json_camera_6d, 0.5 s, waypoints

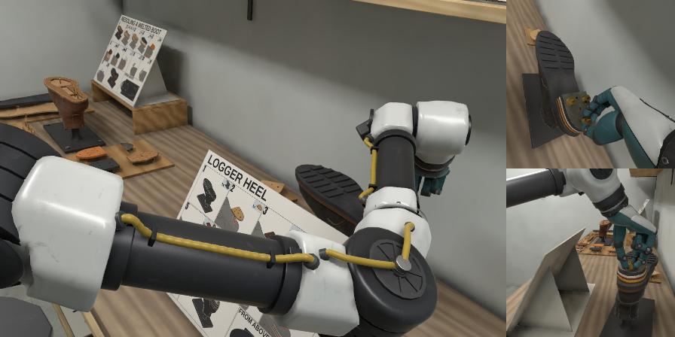R 275 74 828, -4 90 43, 31 -40 86, 10, tips 15 35 124, 24 61 125, 6 58 125, -10 41 57, -21 41 52. Base. Camera 658, 4 -90 -44
{"arm": {"position": [0.275, 0.074, 0.828], "rotation": [-0.950, -0.165, 0.264, 0.309, -0.401, 0.862], "gripper": 0.010, "thumb": [0.015, 0.035, 0.124], "index": [0.024, 0.061, 0.125], "middle": [0.006, 0.058, 0.125], "ring": [-0.010, 0.041, 0.057], "little": [-0.021, 0.041, 0.052]}, "base": [0.000, 0.000, 0.000]}

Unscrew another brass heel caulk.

{"arm": {"position": [0.276, 0.073, 0.830], "rotation": [-0.948, 0.104, -0.302, -0.316, -0.429, 0.846], "gripper": 0.000, "thumb": [0.016, 0.046, 0.121], "index": [0.022, 0.053, 0.123], "middle": [0.006, 0.054, 0.124], "ring": [-0.011, 0.043, 0.056], "little": [-0.022, 0.042, 0.051]}, "base": [0.000, 0.000, 0.000]}
